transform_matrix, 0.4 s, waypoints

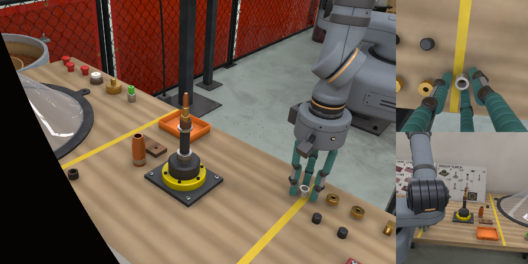R 153 301 17, 0 0 -100, 78 63 0, 36. Base. Camera 55 963 558, 42 -73 -55, -85 -52 4
matrix: -0.631 0.776 0.001 0.153 0.776 0.631 -0.004 0.301 -0.004 -0.001 -1.000 0.017; gripper: 0.036
base: 0.000 0.000 0.000

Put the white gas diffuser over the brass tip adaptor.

matrix: -0.631 0.776 -0.005 0.153 0.776 0.631 -0.008 0.301 -0.004 -0.009 -1.000 0.017; gripper: 0.001
